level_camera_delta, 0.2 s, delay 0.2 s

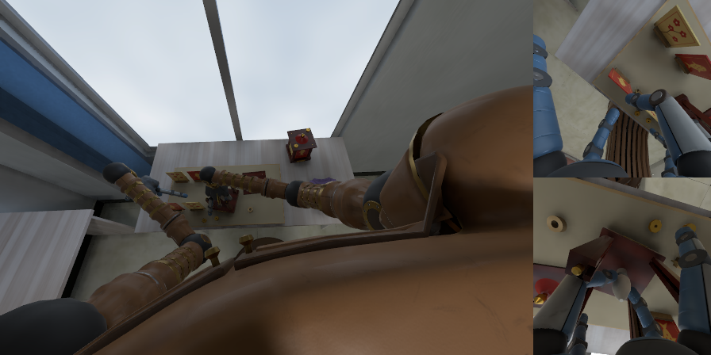R -262 1008 364, 0 100 0, -87 0 49, 29, tips 0 -25 178, 123 0 174, 1 24 178, -122 0 175. L -559 875 305, 0 100 0, -4 0 100, 24, tips 0 22 179, 145 0 158, 0 -21 179, -145 0 158. Camera 1846, 0 90 44, 100 0 0

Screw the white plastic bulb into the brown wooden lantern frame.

R500500501500498501501t500498500i500500500m500502500r500500500 L500500500500500500499t500500500i500500500m500500500r500500500
